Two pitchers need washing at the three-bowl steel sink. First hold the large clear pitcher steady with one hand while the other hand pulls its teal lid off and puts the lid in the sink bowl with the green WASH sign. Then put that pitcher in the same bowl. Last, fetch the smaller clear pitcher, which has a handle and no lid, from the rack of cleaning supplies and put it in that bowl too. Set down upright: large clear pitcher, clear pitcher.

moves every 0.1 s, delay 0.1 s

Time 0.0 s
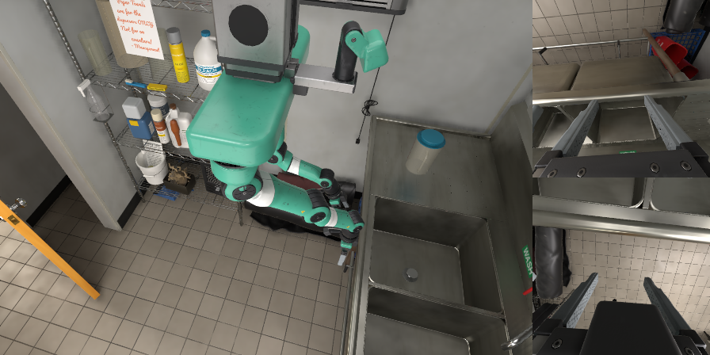C550 R577812410500600500475500403080e535707398 L589811458546588488525500597080e507730479

hold
B502502503
B506506512
B513513525
B520520538
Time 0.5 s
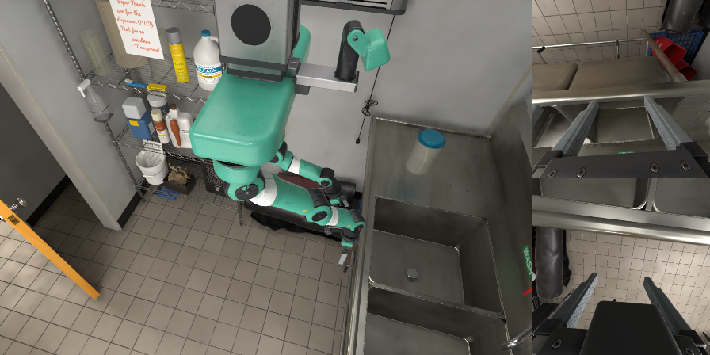C550 R579812412500600500477500403080e536707399 L590811461547588489523500597080e508730480

B526527549
B531533560
B536538569
B539542576
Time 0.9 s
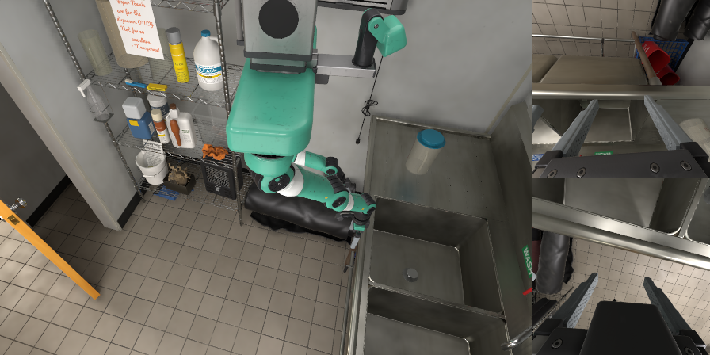C550 R594812433500600500491500400080e552707411 L598811482548588496509500600080e513730488

B541545580
B542547583
B542547584
B541546583
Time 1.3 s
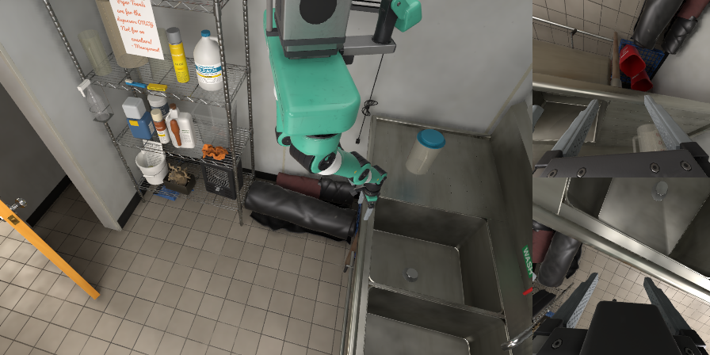C550 R611812469500600500513500401080e574707438 L604811518548588506487500599080e519730505

B540544579
B537540574
B534536566
B529531557
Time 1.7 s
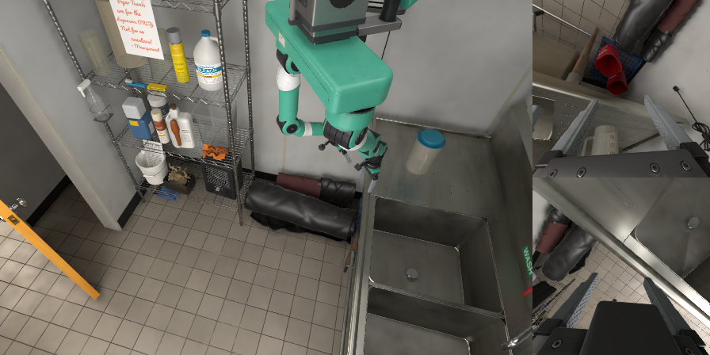C550 R619812506500600500534500406080e590707469 L602811553545588516466500594080e522730522

B524525546
B518518534
B511511521
B505504509
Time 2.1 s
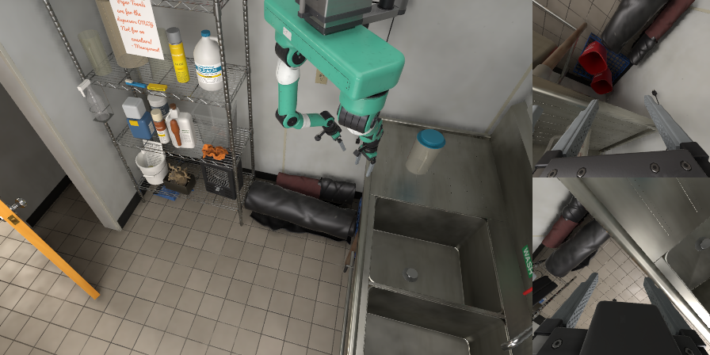C550 R620812528500600500545500411080e596707490 L597811572543588522455500589080e522730533

hold
hold
hold
hold
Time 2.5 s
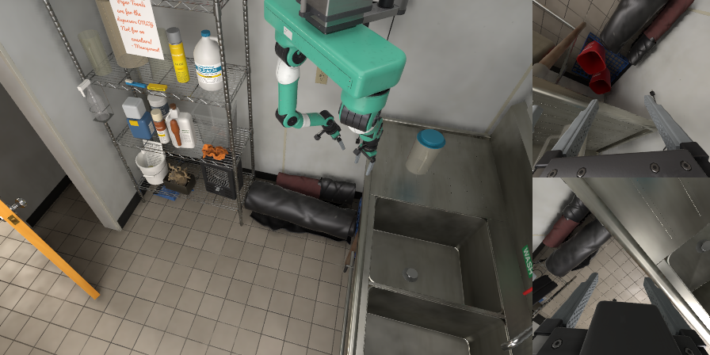C550 R620812529500600500546500411080e597707492 L597811573543588522454500589080e522730534

R502500501500500499500e501498502 L502498499499500499497
R512502504502499493500e503492507 L513490497497497496500
R524504508505498486496e499498503 L526481495494495492494
R532505510506497480500e490513490 L535475493492493489500
R535503509507497479500e486519485 L538472493491493488500
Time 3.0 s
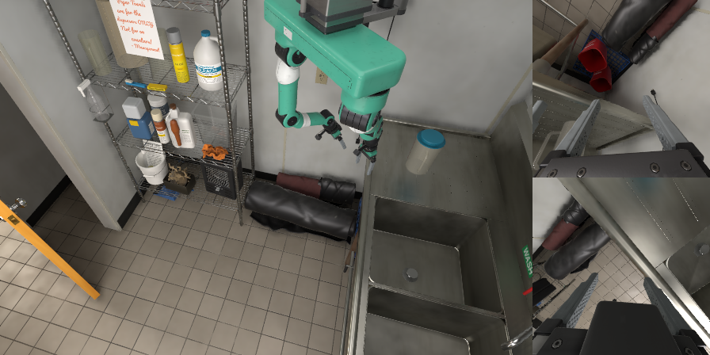C550 R621812529503600501546499411080e598706493 L598810572544587521453502588074e522730534

R535502508507497478504e486520483 L538471491490493488497
R538499508509497477500e490515487 L539468491489493487500
R539497510511496477500e492514486 L541466491489493486497
R540494511513494477500e495512486 L542464491488493486500
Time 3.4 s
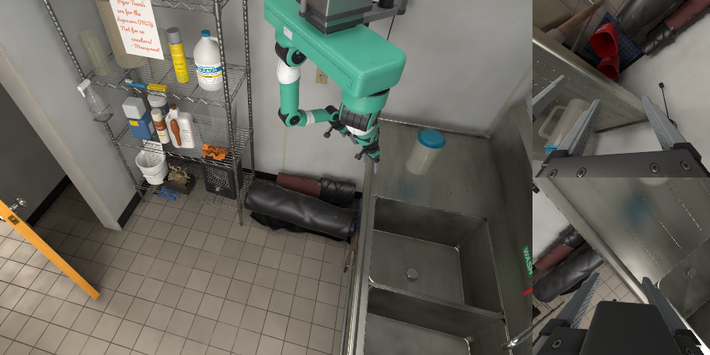C550 R633813532527596509549495413074e594711489 L611800570554582516447518583071e525730536

R539492512515492479496e498512483 L541463491488493486500
R539489511517491481500e502511482 L541461492488493486500
R539487510518489484497e506510479 L540460492487493486495
R540483508520488485500 L539458492487494486500
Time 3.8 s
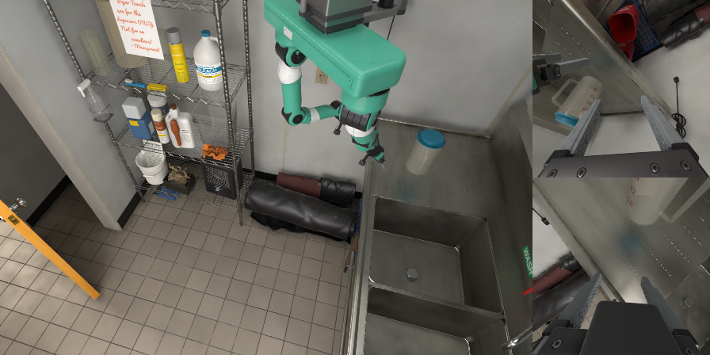C550 R645811536546585525554496416070e593715485 L624789567565575511445536575068e529730537

R536483505518489488500 L535461493488495487497
R529483502515491491500 L526469494491496490500
R524484500512494493500 L520476496493497492500
R520486499510495494500 L515481496494497494500
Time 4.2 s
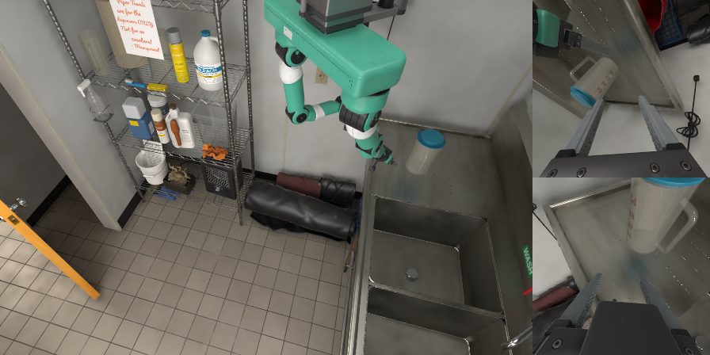C550 R657806538552572546563504423067e597716479 L635777565574567507446553566060e533729539

R517487498509495495503e508502489 L514482497494498495500
R518485498509495496495e507503487 L514481497494498495497
R525475497512492494500e508505480 L519473496492497492500
R533463495515490493489e513503476 L525464495490496490497
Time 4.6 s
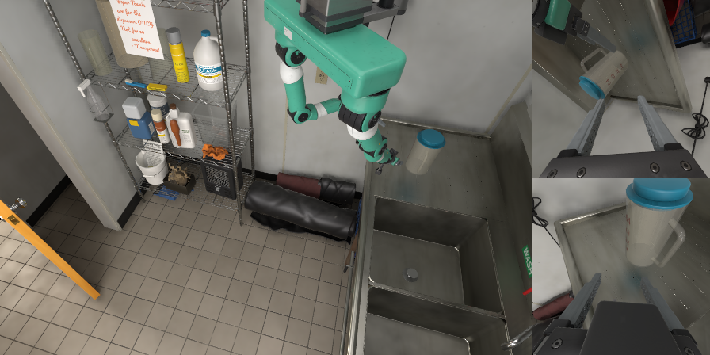C550 R663802538553563556568508427070e600717475 L640771564578563505448560561057e535729539

R539450492516487491500 L530456494488495488500
R541441491516485491497 L531452494486495487497
R539435491512484491500 L530450494486496487500
R536433491508484492497 L529449494485496487497
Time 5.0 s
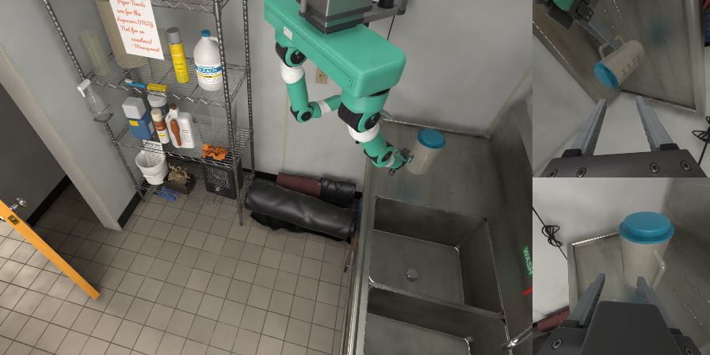C550 R674789536550549571577513437056e604718468 L648759563584554502453572551051e539728540

R533431491503486494500 L527447494485497487500
R530431490498488496500 L526446495485497487497
R527431489495490498500 L525445495485497486500
R525431487492493499495 L524445496485498487497
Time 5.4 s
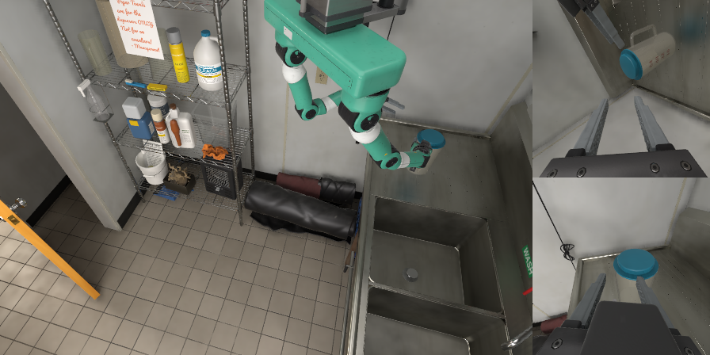C550 R684768534541540582587511451053e608717462 L656743561591542498462585536045e544727542

R522430486491494499500 L523444496485498487500
R518430485490496500500 L521444497485498487497
R514428484489496501500 L520443497485498487500
R509428484489497501496 L519442497485499487497
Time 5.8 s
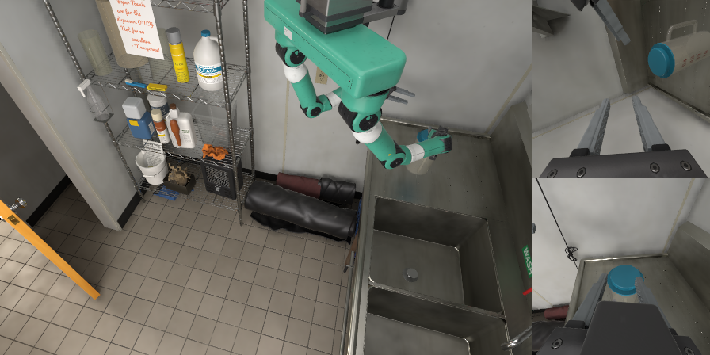C550 R691746530535547581590506457048e612715460 L664726560596528495473594521039e549725544

R507427484489497501500 L519442497485499487500
R505432485489498500500 L517445498486500488500
R504450489 L512461498490500491500
L506478499
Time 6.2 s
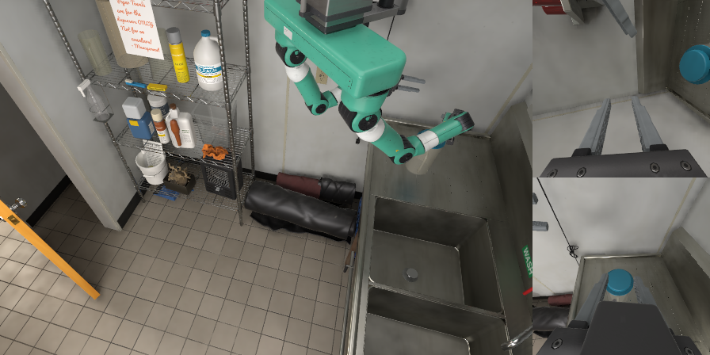C550 R694724525533557575591501459044e620708461 L670708559599514493486599506036e555722546

R500489499
hold
L500499500
hold
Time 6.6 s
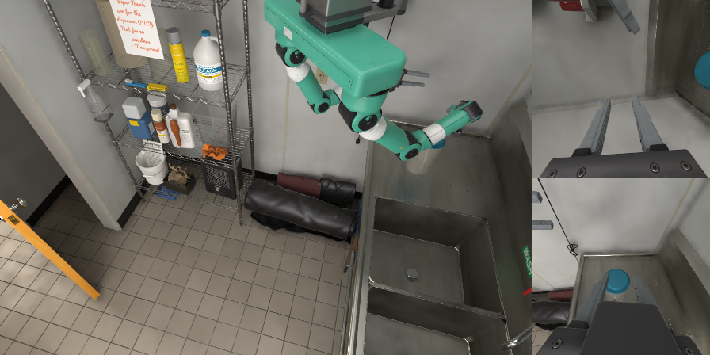C550 R695717523533560573591500460044e623705462 L671703559599509492491600501036e557721546

hold
R500503500 L500502500
R500506500e500506500 L500506500e500506500
R500512500e500511500 L500512500e500512500
R500517500e500518501 L500517500e500518500
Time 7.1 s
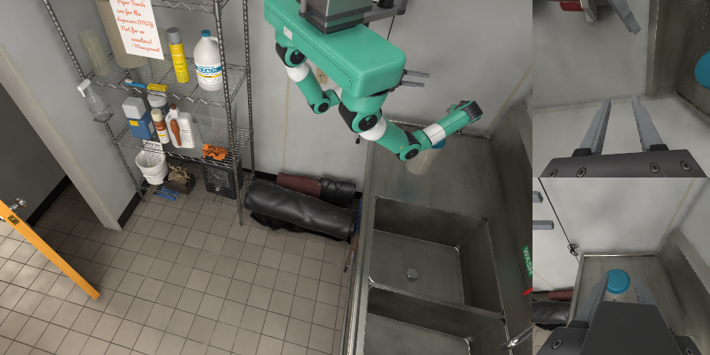C550 R695718523532559574592500460044e623705462 L671704559599509492491600501036e556721546

R500521500e500522501 L500521500e500523500
R500526500e500526500 L500526500e500526500
R500531500e499529500 L500531500e499529500
R500535500e498531500 L500535500e498530499
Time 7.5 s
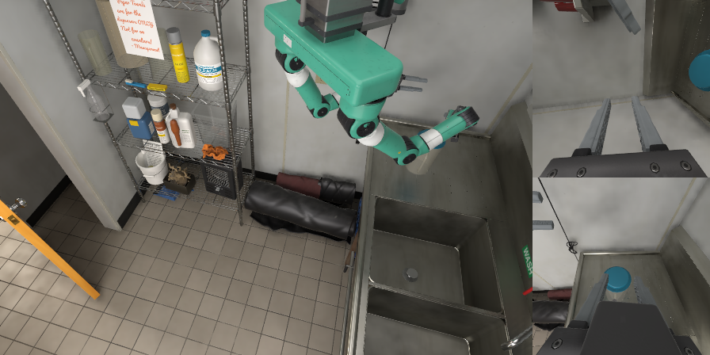C550 R695725523532559574592500460044e623711462 L671710559599509492491600501036e556727546

R500535500e498531500 L500534500e498530499
R500532500e499530500 L500532500e499530500
R500529500e500530500 L500530500e500530500
R500530500e500530500 L500531500e500530500
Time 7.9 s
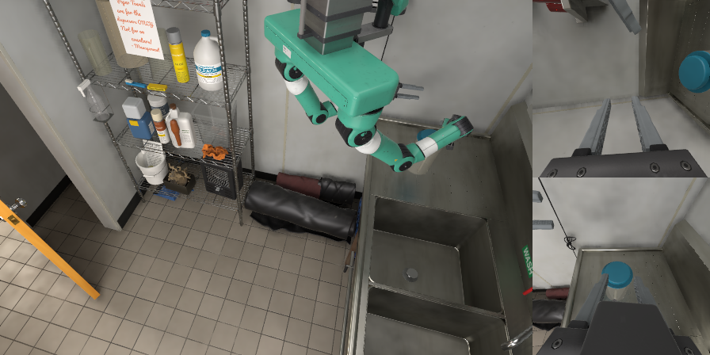C550 R695735523532559574592500460044e622721461 L671721559599509492491600501036e556737546

R500529500e500530500 L500530500e500530500
R500530500e500530500 L500530500e500530500
R500530500e500530500 L500530500e500530500
R500529500e500530500 L500529500e500530500
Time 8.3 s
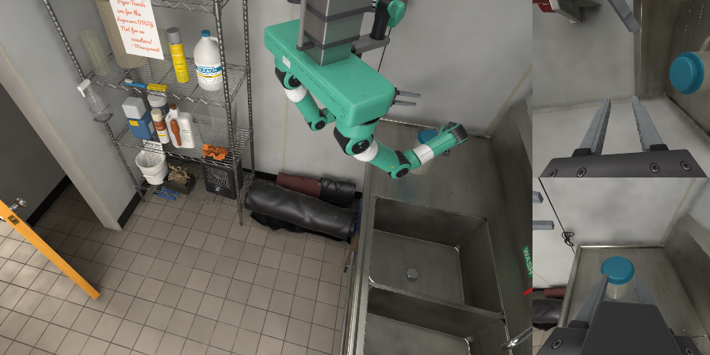C550 R695743523532559574592500460044e622730461 L671729559599509492491600501036e556746546

R500530500e500530500 L500530500e500530500
R500529500e500530500 L500529500e500530500
R500531500e500530500 L500531500e500530500
R500530500e500530500 L500530500e500530500
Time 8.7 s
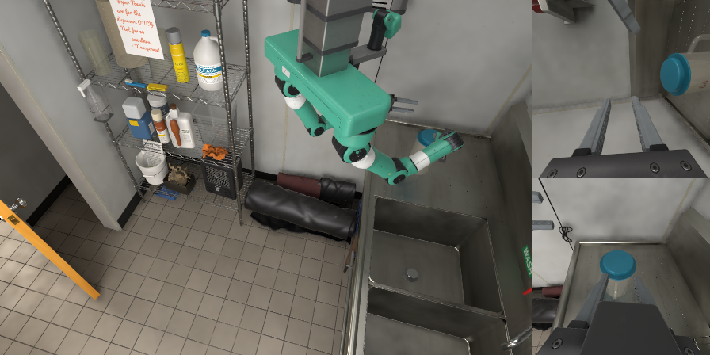C550 R695753523532559574592500460044e622739461 L671739559599509492491600501036e556755546

R500529500e500529500 L500529500e500530500
R500529500e500529500 L500530500e500530500
R500528500e500529500 L500529500e500529500
R500530500e500529500 L500530500e500529500
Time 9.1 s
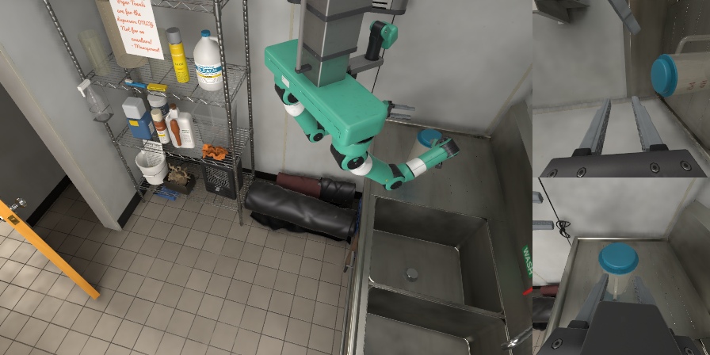C550 R695763523532559574592500460044e622749461 L671748559599509492491600501036e556764546

R500529500e500529500 L500529500e500529500
R500530500e500529500 L500529500e500529500
R500529500e500529500 L500529500e500529500
R500529500e500529500 L500529500e500529500
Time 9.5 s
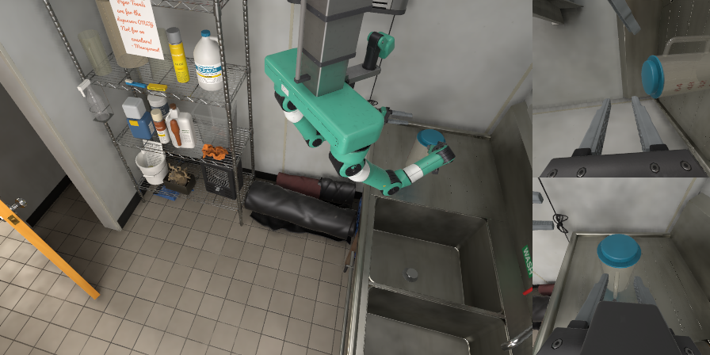C550 R695772523532559574592500460044e622757461 L671758559599509492491600501036e556773546

R500529500e500529500 L500528500e500529500
R500528500e500529501 L500528500e500529500
R500528500e500529501 L500528500e500529500
R500528500e500529500 L500529500e500529500
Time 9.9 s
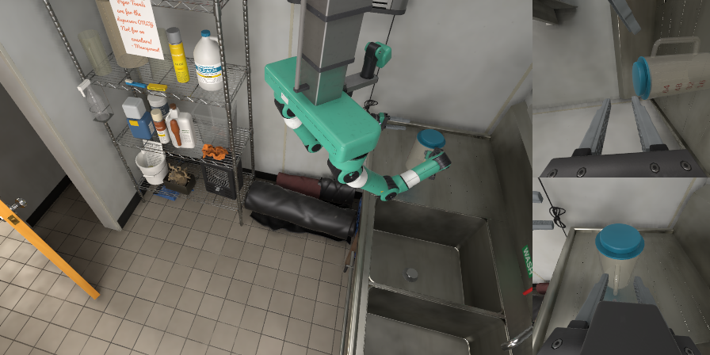C550 R695781523532559574592500460044e622766461 L671766559599509492491600501036e556782546

R500529500e500529500 L500529500e500529500
R500529500e500529500 L500529500e500529500
R500528500e500529500 L500528500e500529500
R500526500e501528501 L500526500e501529500
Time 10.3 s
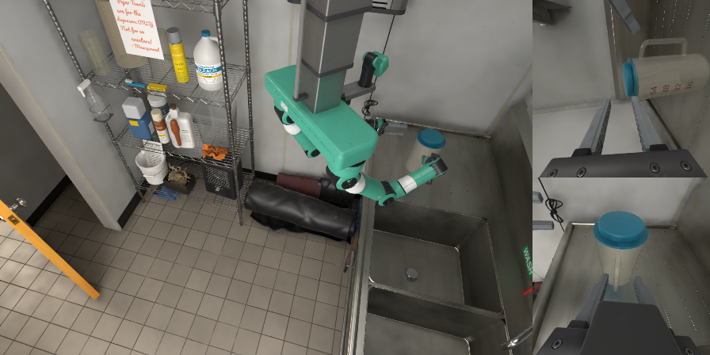C550 R695788523532559574592500460044e622775461 L671774559599509492491600501036e556791546

R500522500e502526501 L500522500e502527501
R500517500e502521501 L500517500e502522501
R500512500 L500511500e501514500
hold
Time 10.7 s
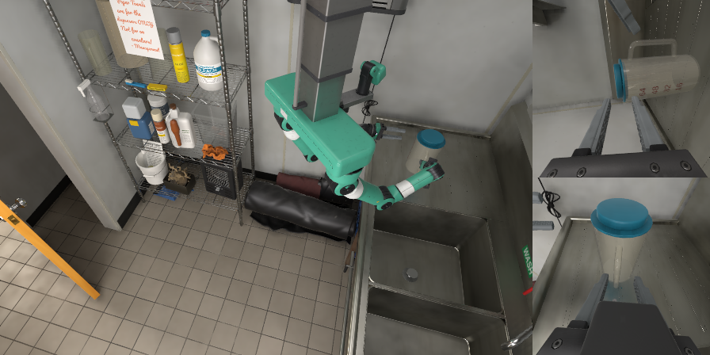C550 R695796523532559574592500460044e623784462 L671782559599509492491600501036e556800546

R500503500
hold
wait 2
R501512512500499501500 L507501499500500503500
R503523524501498501500 L514502497500500506500
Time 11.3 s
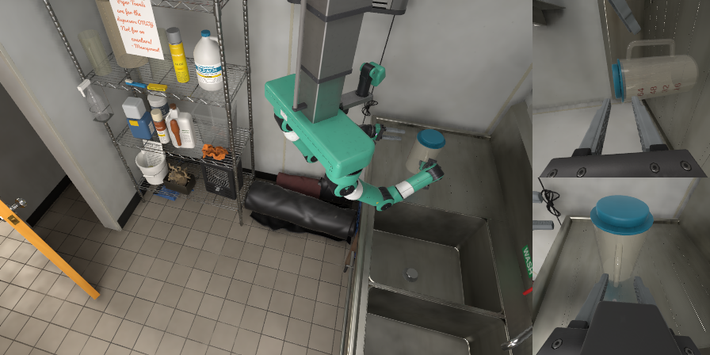C550 R695797523532559574592500460044e623785462 L671783559599509492491600501036e556801546

R506530532 L520502496501500509500
R509529533 L522503496501500510500
R511526530 L522503496501500511500
R511523528 L520503496501501511500
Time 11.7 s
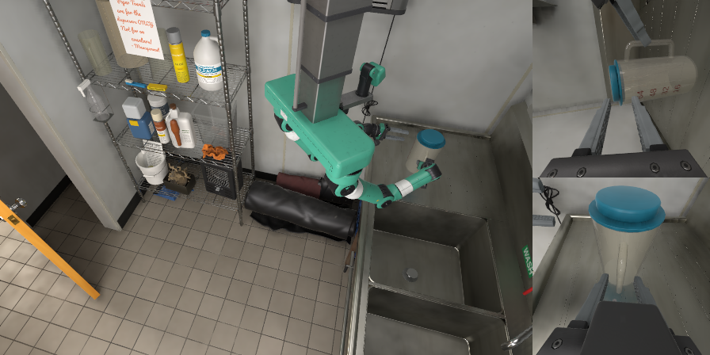C550 R696804531530559575592501462044e623784465 L676783558598516492484599501036e562798547

R509516521 L515502497
hold
L503501499500500502500
R500502501500500499460
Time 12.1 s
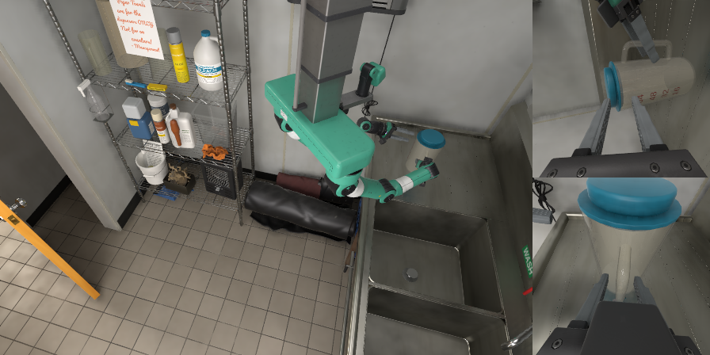C550 R699810539530559575592501462044e625780469 L681784557596525491475597502036e568793548

R500501500500500499460
R500500500500500500460
R500500500500500500461
hold
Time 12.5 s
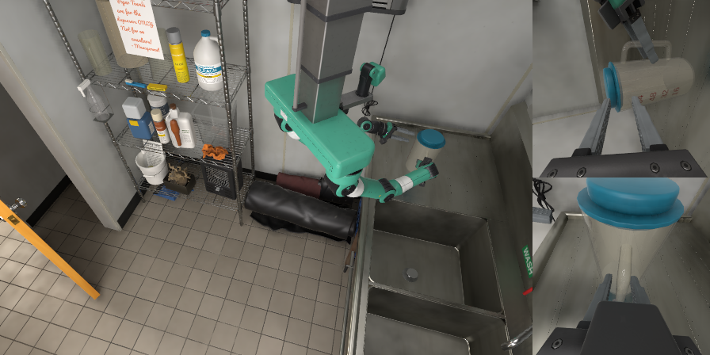C550 R699810539531559575592500462025e625780469 L681784557596526491474597502036e569793548

hold
hold
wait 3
L508504499
L516508499
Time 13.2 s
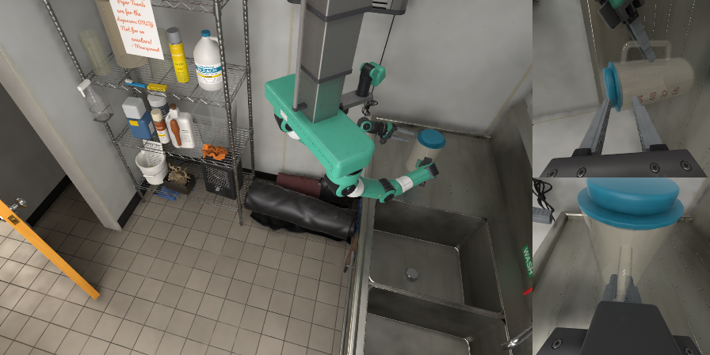C550 R699810539531559575592500462013e625780469 L681784557596526491474597502036e568793548

L523511498
L524512498
L517512498
L510510499
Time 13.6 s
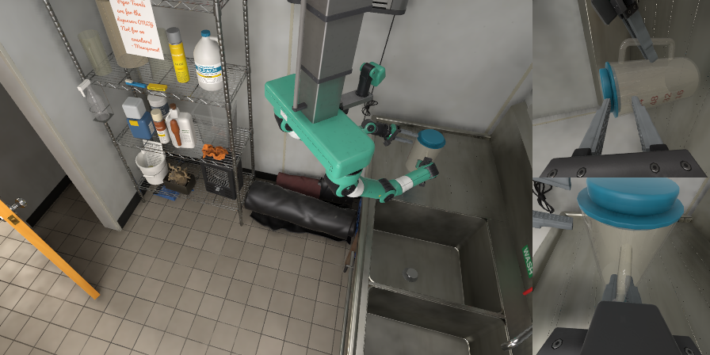C550 R699810539531559575592500462013e625780469 L687787557596526491474597502036e572791548

hold
L501504500
L499502500
L497502500
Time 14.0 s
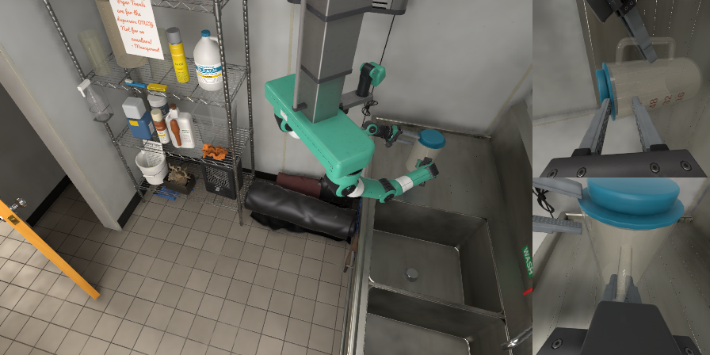C550 R699810539531559575592500462013e625780469 L689789556596525491475597502037e573790547

L495502500
L494501500500500499500
L497498500500500493500
L500493499499501486500
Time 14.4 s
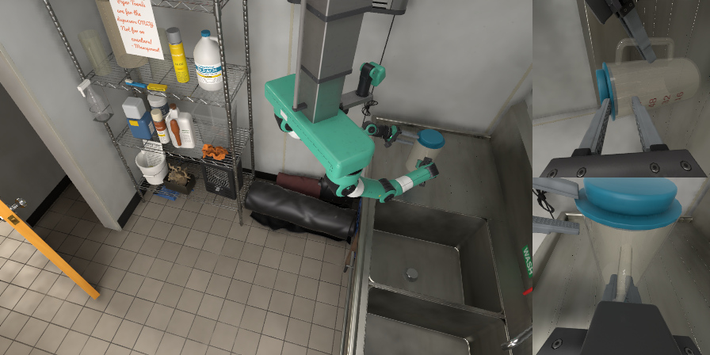C550 R699810539531559575592500462013e625780469 L688789556597525491475597502037e572790547

L502489499498501480500
L503487500498500478484
L503491502498499483500
L504495502
